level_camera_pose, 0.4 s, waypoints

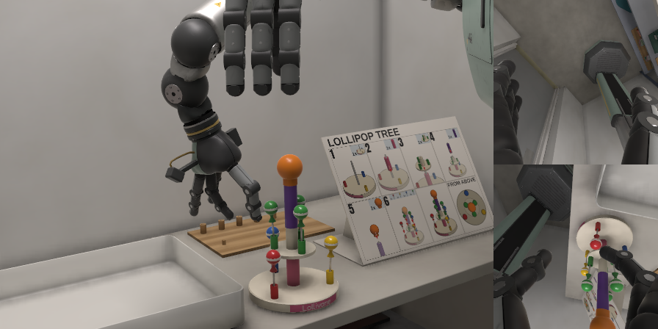R -26 340 1086, 34 94 6, -64 19 74, 55, tips 0 -37 145, 23 103 129, 0 36 147, -23 102 129. L 22 56 624, 0 100 0, 15 0 99, 126, tips 0 76 145, 23 -74 147, 0 -74 147, -23 -74 147. Base. Camera 562, -1 23 97, 100 4 0
R493585521534594506436519574055t500500500i500500500m500500500r500500500 L505514406500600500515500599126t500500500i500500500m500500500r500500500 B500500500

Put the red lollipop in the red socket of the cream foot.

done
